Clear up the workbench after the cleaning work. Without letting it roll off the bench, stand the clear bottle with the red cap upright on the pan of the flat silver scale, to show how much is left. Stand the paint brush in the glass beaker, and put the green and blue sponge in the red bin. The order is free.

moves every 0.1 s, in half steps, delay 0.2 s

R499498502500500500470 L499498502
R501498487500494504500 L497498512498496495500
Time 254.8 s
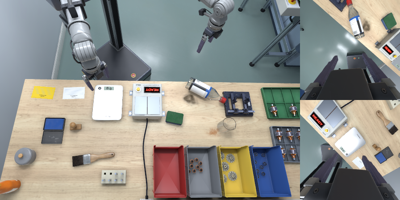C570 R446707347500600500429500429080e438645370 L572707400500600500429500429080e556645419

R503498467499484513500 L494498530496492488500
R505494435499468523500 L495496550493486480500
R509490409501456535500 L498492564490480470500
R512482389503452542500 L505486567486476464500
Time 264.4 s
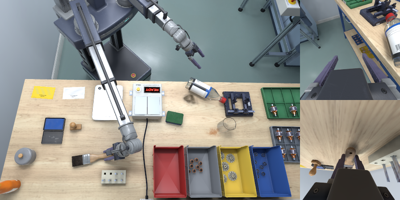C570 R446772271436576489518500402029e476724301 L589767415569568476466500406080e530724450

R499436502e507452503 L499438502e495452502
R499434502e506452502 L499438502e495452502
R500438500e506452502 L499440502e496452500
R500442500e501452503 L500444500e498452499
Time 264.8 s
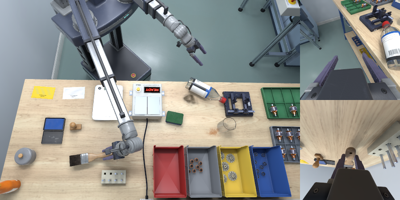C570 R446762271435575488518500402029e477714302 L589758415570567475466500406080e529714450

R499442502500500496500e499452502 L500444500e501452498
R499440502e501452503 L499442502e500452500
R499440502e503452503 L501442503e497452501
R499440502e502452501 L501442503e500452500
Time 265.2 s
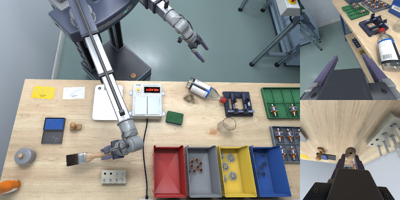C570 R446752271434574488518500402029e477704302 L589748415570567475466500406080e529704450

R499440502e502452501 L501442503e500452500
R499442502e502452501 L499444502e498452499
R499440502e502452501 L499442502e498452499
R499440502e502452501 L499444502e498452499
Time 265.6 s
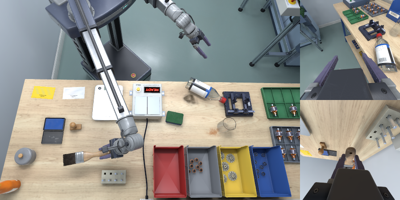C570 R446741271434574488518500402029e477694302 L589736415570567475466500406080e529694450

R501442503e502452501 L499444502e500452500
R501442503e502452501 L499444502e500452500
R499440502e502452501 L501442503e500452500
R500442500e500452500 L501444503e500452500
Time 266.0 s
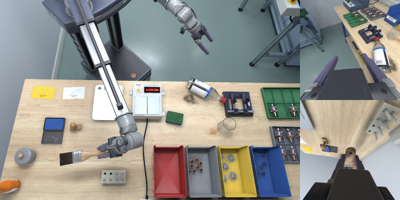C570 R446732271434574488518500402029e477684302 L589728415570567475466500406080e529684450

R500442500e500452500 L499444502e500452500
R499442502e502452501 L499444502e498452499
R499440502e501452503 L499442502e498452499
R499440502e501452503 L499442502e498452499
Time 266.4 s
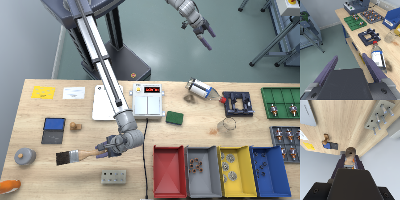C570 R446722271434574488518500402029e477674302 L589718415570567475466500406080e529674450

R501440503e502452501 L499442502e498452499
R501446503e499452502 L500448500e501452498
R499452502e496452500 L501454503e505452498
R499462502e494460500 L501464503e505460498
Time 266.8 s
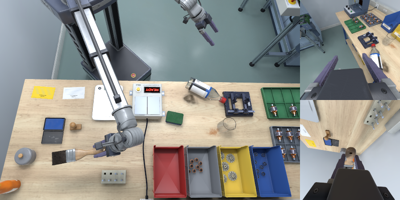C570 R446712271434574488518500402029e477664302 L589707415570567475466500406080e529664450

R499474502e497476501 L499476502e503476499
hold
R499494502
hold
